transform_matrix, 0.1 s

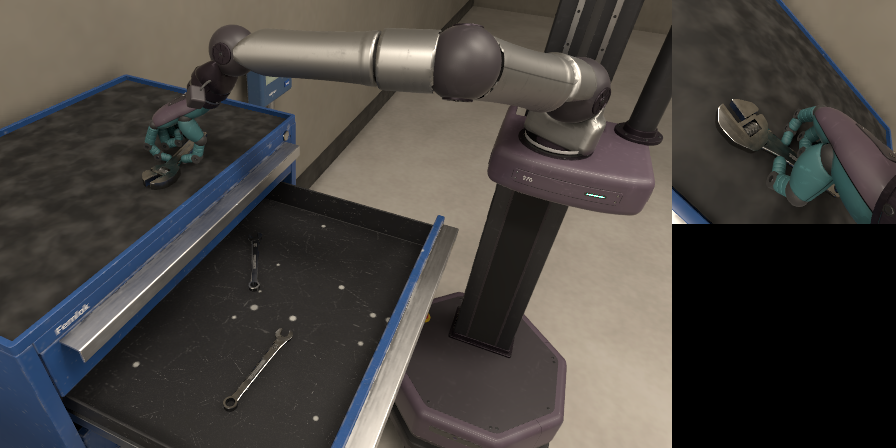R 418 -620 198, 0 0 -100, 26 -97 0, 8, tips 22 31 105, 22 64 108, 6 45 63, -10 43 56, -22 42 51. Camera 1016 -75 659, -74 -29 -61, -40 92 5
matrix: 0.966 0.259 0.003 0.418 0.259 -0.966 0.000 -0.620 0.003 0.001 -1.000 0.198; gripper: 0.008; thumb: 0.022 0.031 0.105; index: 0.022 0.064 0.108; middle: 0.006 0.045 0.063; ring: -0.010 0.043 0.056; little: -0.022 0.042 0.051

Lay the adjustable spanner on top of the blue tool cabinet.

matrix: 0.966 0.258 0.002 0.419 0.258 -0.966 -0.002 -0.619 0.002 0.002 -1.000 0.207; gripper: 0.020; thumb: 0.019 0.019 0.106; index: 0.021 0.074 0.108; middle: 0.006 0.044 0.067; ring: -0.010 0.043 0.059; little: -0.022 0.042 0.053
